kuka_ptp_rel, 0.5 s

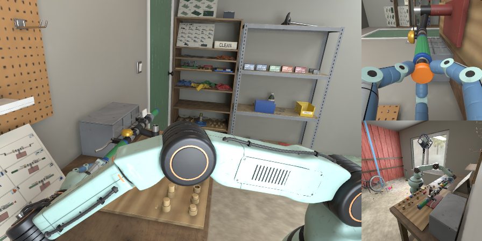R joints -16 62 57 -82 105 -21, 607 -65 1028, -1 -100 0, 51 -1 -86, 25, tips 0 -19 146, 18 10 146, -19 11 146. Torso joints 267. Base. Camera 272 495 1410, 15 -93 -34, -98 -18 5

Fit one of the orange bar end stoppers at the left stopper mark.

PTP_REL {A1 0.93, A2 -0.67, A3 1.50, A4 -0.26, A5 -0.93, A6 0.72}
GRIP(10.2)
